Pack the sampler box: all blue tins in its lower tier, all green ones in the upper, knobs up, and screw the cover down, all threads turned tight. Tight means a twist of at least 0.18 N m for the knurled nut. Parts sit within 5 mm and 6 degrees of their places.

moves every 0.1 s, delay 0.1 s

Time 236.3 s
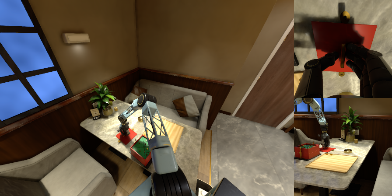C533 R436758447500600500422500562023t500476675i530521678m500522678r470522678e502604403

R500501500i500496500m500495500r500495500
Rt500504500i500496500m500495500r500495500
Rt500505500i500496500m500495500r500495500
R500499499t500505500i500495500m500495500r500495500
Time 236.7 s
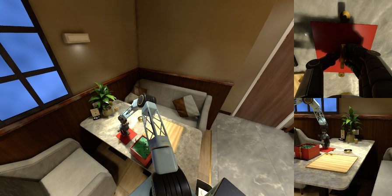C533 R436758448500600500422500562015t500479676i530517678m500517678r470517678e502605404

R500498499t500501500i500495500m500501500r500495500
R500497500t500506498i500497499m500497499r500497499e503501501
R499496500t500513494i500495497m500493497r500494497
R500494500500501500500t500520491i500492496m500490496r500491496
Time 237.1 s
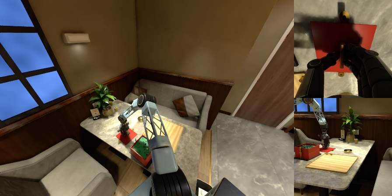C533 R436758447500600500422500562012t500480676i530514679m500515678r470514679e503605404

R500491500r500491496
R501483498500501500500i500490496m500490496r500490496
R503473496500502500500
R508460492500506500500
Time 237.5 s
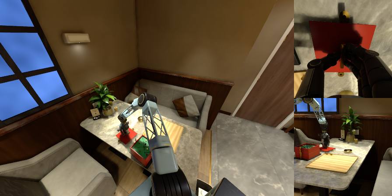C533 R436754447500600500422500563009t500482675i530514678m500514678r470514678e504602403

R514452487500511500500e515455489
R521449482500515500500
R526449478499518500500
R528452475499520500500
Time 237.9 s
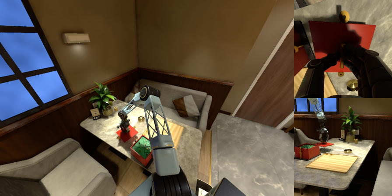C533 R441737442500600501432499573009t500482675i530514678m500514678r470514678e509584398

R530456472499522499500
R534463468499525499500e515452473
R537470464499528500500
R543481461498530500500
